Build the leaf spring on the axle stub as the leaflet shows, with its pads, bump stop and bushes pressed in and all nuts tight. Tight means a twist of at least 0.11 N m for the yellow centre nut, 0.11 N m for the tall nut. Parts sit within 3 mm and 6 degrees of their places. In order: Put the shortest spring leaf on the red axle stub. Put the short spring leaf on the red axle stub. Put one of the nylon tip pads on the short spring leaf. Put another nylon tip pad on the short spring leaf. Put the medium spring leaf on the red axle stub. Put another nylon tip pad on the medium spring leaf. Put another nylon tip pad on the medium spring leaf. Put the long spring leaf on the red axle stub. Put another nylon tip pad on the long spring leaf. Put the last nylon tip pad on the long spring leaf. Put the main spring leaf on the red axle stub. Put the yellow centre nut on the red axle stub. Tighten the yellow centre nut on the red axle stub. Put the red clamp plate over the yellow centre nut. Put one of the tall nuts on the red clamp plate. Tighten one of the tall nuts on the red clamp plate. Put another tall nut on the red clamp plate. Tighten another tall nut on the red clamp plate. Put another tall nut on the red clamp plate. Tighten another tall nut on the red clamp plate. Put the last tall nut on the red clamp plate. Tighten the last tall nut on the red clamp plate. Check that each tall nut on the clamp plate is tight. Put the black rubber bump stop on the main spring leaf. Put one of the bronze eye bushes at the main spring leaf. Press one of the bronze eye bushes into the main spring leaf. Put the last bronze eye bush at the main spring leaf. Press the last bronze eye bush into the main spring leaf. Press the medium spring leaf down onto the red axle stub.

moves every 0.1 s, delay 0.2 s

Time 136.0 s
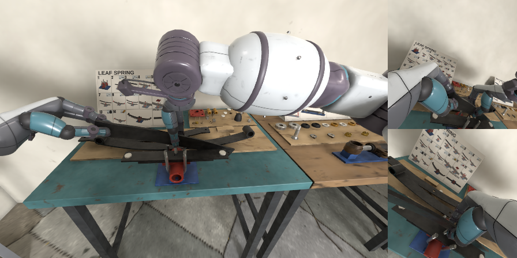C531 R481565345501600494490506599002t521544652i530566652m504570653e598526319 L441543327584545530523521405000t521455653i528435653m506435655e344474204 E496531

R505477501499502500500 L506481500
R509476502e505487496 L509480500e506492498
R516481503498502500500 L515483504499502500500e508489505
R522487505498503500500 L521487508499503500500
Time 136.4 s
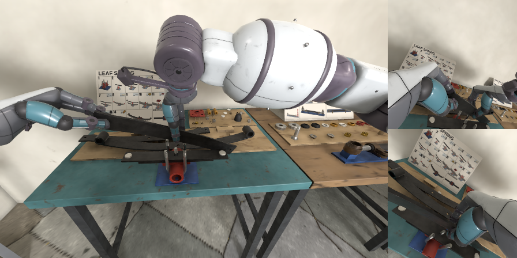C531 R483559345501600493491507599002t521544652i530565652m504569653e599523318 L442537328584545530523521405000t521455653i528435653m506435655e345471203 E496531

R527495506497504501500e522501489 L527494511498503501500
R529497507497505501500t504523492 L530497512498503501500
R530499505497505501500 L530499511498503501500
R529499504498504501500 L528499510498503500500t503472489m501513494
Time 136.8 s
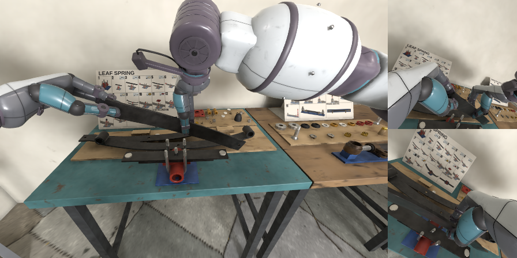C531 R491554346500600491493509599002t522544652i530565652m504569652e606521315 L450532331584547527519520404000t521455653i528435653m506435655e351464208 E496531

R529500504498504501500e524503485 L528500509498503500500
R530501505497504500500t504525491i499493498m503482490 L528501510498503501500
R530502505497505500500 L527502511498504501500
R530502506496505501500 L526503511498504500500
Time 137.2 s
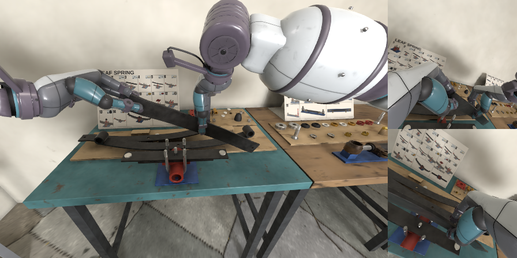C531 R503555348497599489498511599002t521544652i530565652m504569652e617524308 L462531335585548521515517403000t521455653i528435653m507435655e359456220 E496531

R528505506496506501500 L525505511497504500500
R527507505497506500500e520505485 L526505511497504501500
R527508504497505500500 L525506511497504501500e510501531
R526506504497505500500 L523506511498504501500
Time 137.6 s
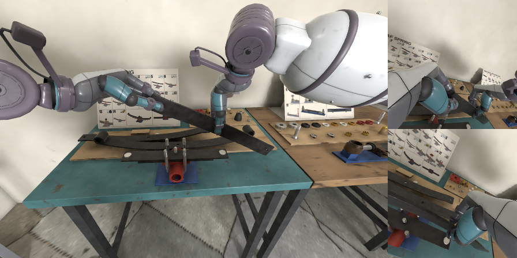C531 R515557350495599485504515599002t521542653i529563652m504568652e626527302 L474533340585550514509513401000t521455653i528434653m508435655e366453233 E496531

R517507503497504500500 L515509507499503500500m499513493
R508508502498503500500 L507510503
R502506500 L501509500
R500502499 L499505500500500500500
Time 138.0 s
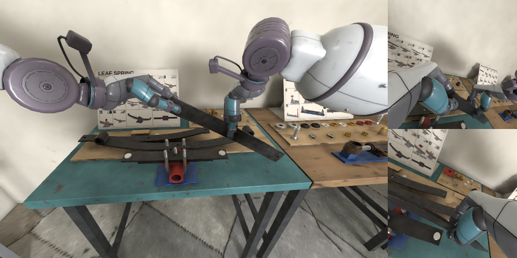C531 R525562351493598482509519598002t521542653i529563652m504568652e632530296 L483537344585552508503510401000t521455653i528434653m507435655e370454245 E496531

R500499500
hold
L499500499
hold
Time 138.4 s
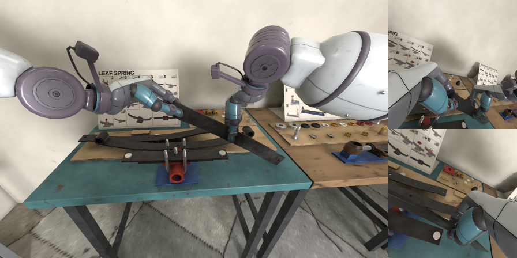C531 R526565351493598482509519598002t521542653i529563652m504568652e633531296 L484539345585552508503510401000t521455653i527434653m505436655e371455247 E496531

R500500499500501500500t503520494i500496499m503487493
Rt501507498i500499500m501495498 L498501499
R500500500t500499500i500501500m499500500
Rm499501500 L499501500
